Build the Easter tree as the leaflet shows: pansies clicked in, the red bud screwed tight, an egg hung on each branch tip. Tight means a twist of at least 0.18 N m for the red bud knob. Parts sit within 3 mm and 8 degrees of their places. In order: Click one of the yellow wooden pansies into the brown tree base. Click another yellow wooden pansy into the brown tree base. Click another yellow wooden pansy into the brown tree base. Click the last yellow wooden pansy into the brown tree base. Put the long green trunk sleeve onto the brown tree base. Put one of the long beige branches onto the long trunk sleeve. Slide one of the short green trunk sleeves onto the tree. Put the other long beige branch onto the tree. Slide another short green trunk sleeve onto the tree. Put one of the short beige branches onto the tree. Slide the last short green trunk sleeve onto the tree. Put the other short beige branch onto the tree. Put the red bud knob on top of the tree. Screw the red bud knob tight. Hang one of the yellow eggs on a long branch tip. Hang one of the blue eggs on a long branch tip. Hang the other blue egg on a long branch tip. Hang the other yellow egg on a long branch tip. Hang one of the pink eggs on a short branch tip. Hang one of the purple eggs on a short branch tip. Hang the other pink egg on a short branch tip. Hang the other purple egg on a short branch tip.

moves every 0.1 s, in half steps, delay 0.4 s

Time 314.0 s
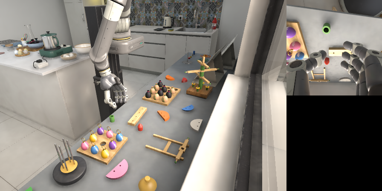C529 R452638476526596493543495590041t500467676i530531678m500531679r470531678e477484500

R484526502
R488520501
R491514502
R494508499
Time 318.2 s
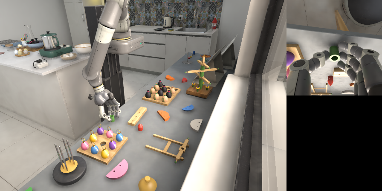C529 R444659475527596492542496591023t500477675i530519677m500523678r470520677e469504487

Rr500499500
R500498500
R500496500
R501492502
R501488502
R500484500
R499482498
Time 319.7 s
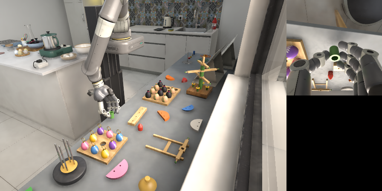C529 R444653475527596492542496591023t500477675i530518677m500523678r470519677e470498490

R506486498
R510474497
R512464496e521472519
R518452497m500494498e525462527
R526442495
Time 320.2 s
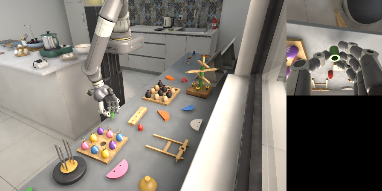C529 R445651475527596492542496591023t500477675i530518677m500523678r470519677e470497491

R542436494502498499500
R561438495502496499500
R576446496503496500500
R589454499503496500500
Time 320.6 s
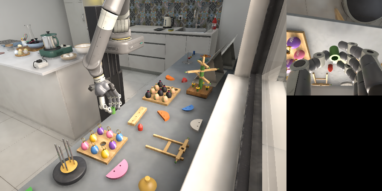C529 R449641474527596491542496591023t500476675i530518677m500523678r470519677e475488497

R592458504502496499500
R592460507502494499500
R592460507
R591460505503496498500
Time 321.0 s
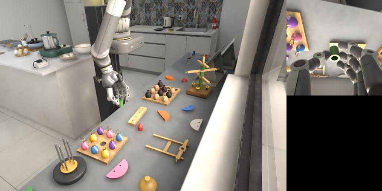C529 R465629473527596494540495592023t500476675i530518677m500523678r470519677e484476509

R590460508503494498500
R591460512502494499500
R591460522502494499500
R589462529502494499500
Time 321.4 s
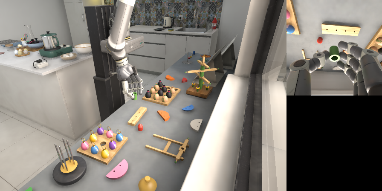C529 R485620474528596496537494593023t500476675i530518677m500523678r470519677e492469521

R587464533502494499500
R583464535502494499500
R581464542502494499500
R580464548500494500500
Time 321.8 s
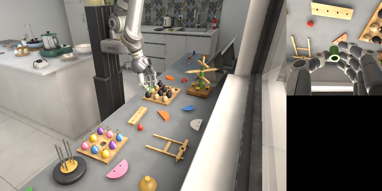C529 R505611478528596498532493594023t500476675i530518677m500523678r470519677e497463534

R578464555500494500500
R577462557502492499500
R575464561502492499500
R570466565500492500500
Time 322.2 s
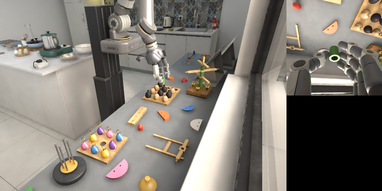C529 R524603487528596500528492596023t500476675i530518677m500523678r470519677e498458547

R566466566500492500500
R565466564502492499500
R565468561502494499500
R566470563502494499500
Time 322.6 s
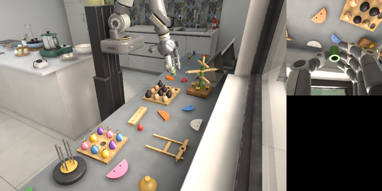C529 R540595501528596501523492597023t500476675i530518677m500522678r470519677e496453559

R569468566502492499500
R569468566500492500500
R567470565500494500500
R568470562502494499500
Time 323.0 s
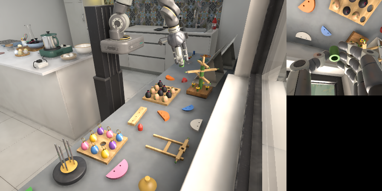C529 R555588515528596503518492598023t500476675i530518677m500522678r470519677e493451567

R565478561502494499500
R562486561
R559494556500498500500
R555498551
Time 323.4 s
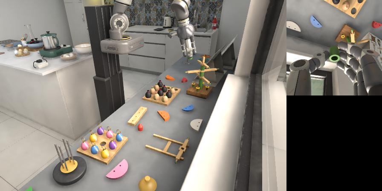C529 R570581529528596504513492599023t500476675i530518677m500522678r470519677e493451574

R552502546
R548504542
R542506536
R537506533
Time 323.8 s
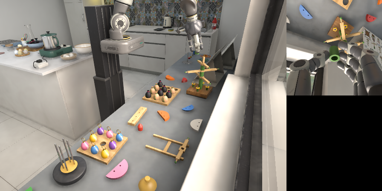C529 R585580542527596505511492599023t500476675i530518677m500522678r470519677e498453579

R530508527
R524510522
R517512517
R512510513
